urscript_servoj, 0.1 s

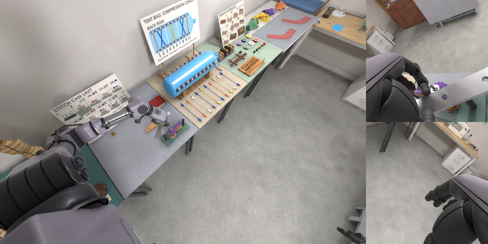R joints -8 58 125 40 -69 32, 455 -425 329, 0 0 -100, 100 0 0, 96, tips 15 -12 123, 26 105 124, 5 106 125, -16 106 122, -40 102 103. L joints -14 49 104 75 -58 -49, 386 411 152, 1 -1 -100, -64 77 -2, 11, tips 14 -27 108, 22 -62 110, 5 -45 63, -12 -43 55, -28 -41 50. Torso joints 802. Base. Head 45 62. Camera 205 46 916, 33 33 -88, 71 -71 0
servoj([-0.1347, 1.0188, 2.1817, 0.7055, -1.2004, 0.5512]) # right
rq_move(0) # right
set_thumb([0.015, -0.012, 0.123]) # right
set_index([0.026, 0.105, 0.124]) # right
set_middle([0.005, 0.106, 0.125]) # right
set_ring([-0.016, 0.106, 0.122]) # right
set_little([-0.040, 0.102, 0.103]) # right
servoj([-0.2407, 0.8584, 1.8169, 1.3133, -1.0123, -0.8512]) # left
rq_move(225) # left
set_thumb([0.014, -0.027, 0.108]) # left
set_index([0.022, -0.062, 0.110]) # left
set_middle([0.005, -0.045, 0.063]) # left
set_ring([-0.012, -0.043, 0.055]) # left
set_little([-0.028, -0.041, 0.050]) # left
set_torso([0.802])
set_base([0.000, 0.000, 0.0000])
set_head([0.7862, 1.0832])

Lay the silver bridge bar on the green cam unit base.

servoj([-0.1345, 1.0196, 2.1811, 0.7075, -1.1992, 0.5514]) # right
servoj([-0.1011, 0.7612, 1.7387, 1.2990, -1.2107, -1.0064]) # left
rq_move(255) # left
set_thumb([0.015, -0.034, 0.105]) # left
set_index([0.021, -0.056, 0.107]) # left
set_base([0.000, 0.000, -0.0002])
set_head([0.7882, 1.0804])
